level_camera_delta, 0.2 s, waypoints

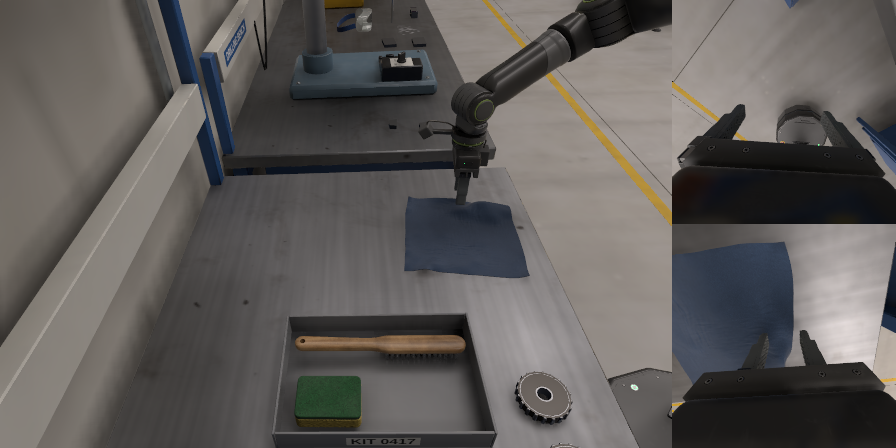R 245 610 815, -1 100 -3, 15 4 99, 45. L 596 552 -88, 0 100 0, -69 0 72, 110. Camera 1547, -3 65 76, 100 5 0

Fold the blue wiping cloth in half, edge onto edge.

R501517501501500500500 L500500500500500500500
